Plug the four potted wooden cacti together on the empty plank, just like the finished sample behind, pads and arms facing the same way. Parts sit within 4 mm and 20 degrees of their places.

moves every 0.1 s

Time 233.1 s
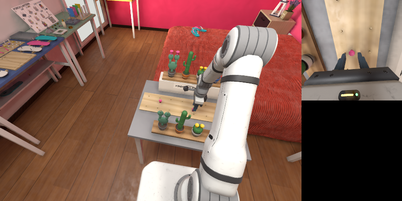C550 R574681383503600500516499599037e561546329

R500520499
R500512500
R500506500
R500504501
R500505501
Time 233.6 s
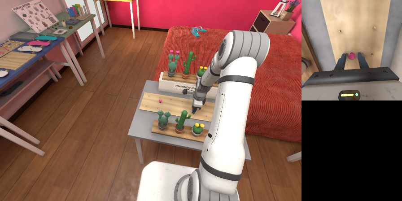C550 R574686384503600500516499599038e562549333

hold
R500506501
hold
hold
R500502501
R500499501501500500495
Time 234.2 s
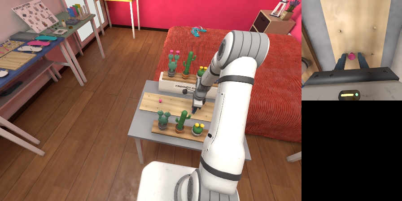C550 R574686383503600499516500599038e561549333

hold
R499499500
hold
R500499500501500500500
hold
